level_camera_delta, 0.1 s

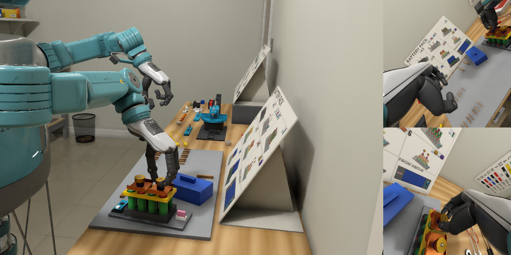R -62 330 708, -1 100 1, 78 1 -63, 16, tips 14 30 124, 24 62 125, 6 61 126. L -104 243 1054, -1 100 1, -92 -1 39, 12, tips 18 -28 107, 18 -66 108, 6 -44 74. Camera 442, 1 28 96, 100 -2 0

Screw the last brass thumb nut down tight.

R500500501498551500485t503509498i499496499m500496498 L500500500500500500500t500500500i500501500m500500500
